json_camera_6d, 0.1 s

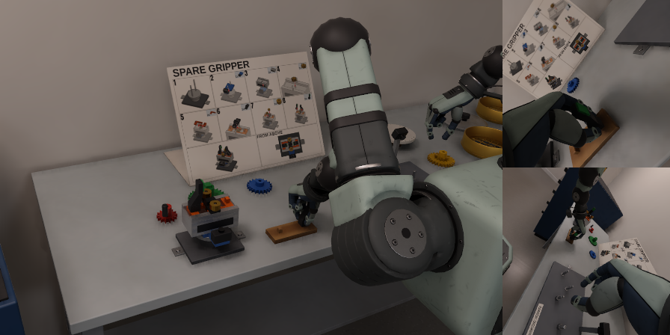R 434 -75 1174, -5 86 51, -100 -3 -6, 10, tips 12 23 104, 12 56 105, 5 37 62, -8 34 55. L 118 112 1141, -6 86 51, 44 48 -76, 13, tips 13 -25 104, 20 -50 106, 6 -51 105, -8 -35 48. Base. Camera 1520, 6 -86 -51
{"right": {"position": [0.434, -0.075, 1.174], "rotation": [0.035, 0.507, -0.861, -0.998, -0.028, -0.057], "gripper": 0.010, "thumb": [0.012, 0.023, 0.104], "index": [0.012, 0.056, 0.105], "middle": [0.005, 0.037, 0.062], "ring": [-0.008, 0.034, 0.055]}, "left": {"position": [0.118, 0.112, 1.141], "rotation": [0.897, -0.178, 0.405, 0.439, 0.483, -0.758], "gripper": 0.013, "thumb": [0.013, -0.025, 0.104], "index": [0.020, -0.050, 0.106], "middle": [0.006, -0.051, 0.105], "ring": [-0.008, -0.035, 0.048]}, "base": [0.000, 0.000, 0.000]}

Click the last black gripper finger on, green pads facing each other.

{"right": {"position": [0.434, -0.075, 1.173], "rotation": [0.035, 0.508, -0.861, -0.998, -0.028, -0.057], "gripper": 0.010, "thumb": [0.012, 0.023, 0.104], "index": [0.012, 0.055, 0.105], "middle": [0.005, 0.037, 0.062], "ring": [-0.008, 0.034, 0.056]}, "left": {"position": [0.120, 0.094, 1.130], "rotation": [0.938, -0.127, 0.324, 0.343, 0.497, -0.797], "gripper": 0.000, "thumb": [0.015, -0.040, 0.099], "index": [0.018, -0.040, 0.103], "middle": [0.005, -0.043, 0.102], "ring": [-0.009, -0.036, 0.047]}, "base": [0.000, 0.000, 0.000]}
